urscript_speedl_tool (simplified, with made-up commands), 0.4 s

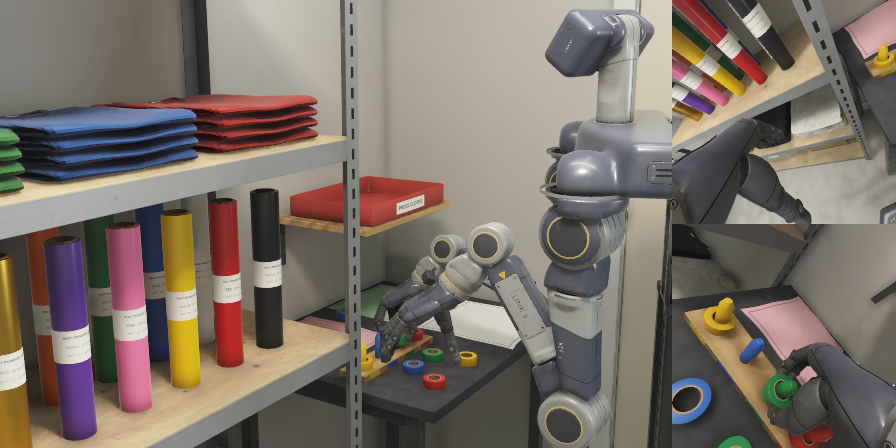R 130 684 1827, 0 100 0, -97 0 26, 39, tips 15 20 124, 24 74 125, 6 73 125, -10 42 56, -22 41 51. L 139 544 1357, 0 100 0, 97 0 -26, 96, tips 15 12 123, 21 -106 124, 4 -106 125, -13 -107 122, -28 -104 102. Base. Camera 1490, 0 22 97, 100 2 0

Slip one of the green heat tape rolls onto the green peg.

right: speedl(in_tool([0.001, -0.001, 0.025, 0.00, 0.00, 0.00]), a=5)
right: rq_move(191)
right: set_thumb([0.000, 0.000, 0.000])
right: set_index([0.000, 0.000, 0.000])
right: set_middle([0.000, 0.000, 0.000])
right: set_ring([0.000, 0.000, 0.000])
right: set_little([0.000, 0.000, 0.000])
left: speedl(in_tool([0.000, 0.000, 0.000, 0.00, 0.00, 0.00]), a=5)
left: rq_move(0)
left: set_thumb([0.000, 0.000, 0.000])
left: set_index([0.000, 0.000, 0.000])
left: set_middle([0.000, 0.000, 0.000])
left: set_ring([0.000, 0.000, 0.000])
left: set_little([0.000, 0.000, 0.000])
set_base([0.000, 0.000, 0.000])
